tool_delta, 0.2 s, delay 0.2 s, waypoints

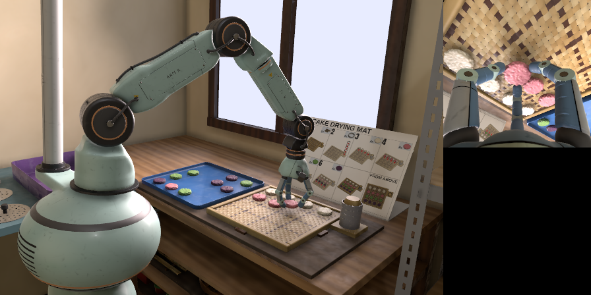R 234 487 1139, -2 100 0, -90 -2 44, 46, tips 0 -31 146, 27 16 146, -26 15 147. Base. Camera 1349, 1 26 96, 100 -2 0

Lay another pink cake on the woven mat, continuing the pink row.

R501491520501499500485t500508498i491493497m510494496 B499500500
